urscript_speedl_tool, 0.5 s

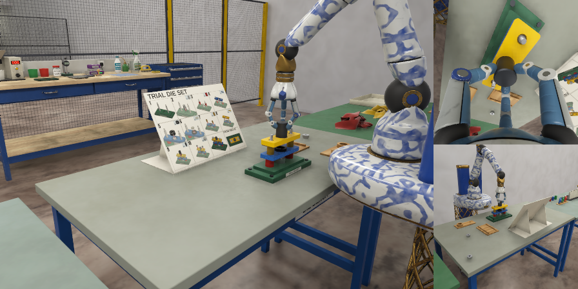R 230 274 1116, 1 100 0, -72 1 70, 34, tips 0 -26 146, 21 12 145, -21 12 145. Base. Camera 442, 0 30 95, 100 -1 0

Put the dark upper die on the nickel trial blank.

speedl(in_tool([0.001, -0.001, 0.042, 0.00, 0.00, 0.00]), a=5)
rq_move(221)
set_thumb([0.000, 0.000, 0.000])
set_index([0.000, 0.000, 0.000])
set_middle([0.000, 0.000, 0.000])
set_base([0.000, 0.000, 0.000])
